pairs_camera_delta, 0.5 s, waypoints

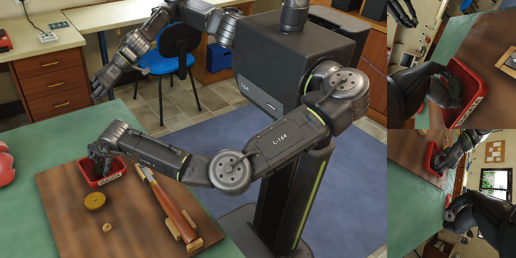R -306 -113 1052, -69 47 56, -21 61 -77, 21, tips 13 22 104, 20 56 106, 5 55 105, -8 36 47, -18 35 43. L -267 112 966, -26 83 50, 45 56 -70, 48, tips 13 -9 104, 20 -70 105, 5 -70 105, -9 -36 47, -18 -35 43. Base. Camera 723, 1 -78 -62

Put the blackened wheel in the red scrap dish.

R: position x=+0 y=+0 z=+0 rotation rx=-0.1 ry=+0.0 rz=+0.0 grip=-14 thumb thumb_x=+1 thumb_y=+10 thumb_z=-3 index index_x=-1 index_y=-7 index_z=-2 middle middle_x=-1 middle_y=-3 middle_z=-1 ring ring_x=+0 ring_y=+0 ring_z=+0 little little_x=+0 little_y=-1 little_z=+1 | L: position x=+3 y=-25 z=-50 grip=+8 thumb thumb_x=+0 thumb_y=+5 thumb_z=+0 index index_x=+0 index_y=-4 index_z=+0 middle middle_x=+0 middle_y=-4 middle_z=+0 ring ring_x=+0 ring_y=+0 ring_z=+1 little little_x=+1 little_y=+1 little_z=+1 | base forward=+0 left=+0 turn_left=+0.0
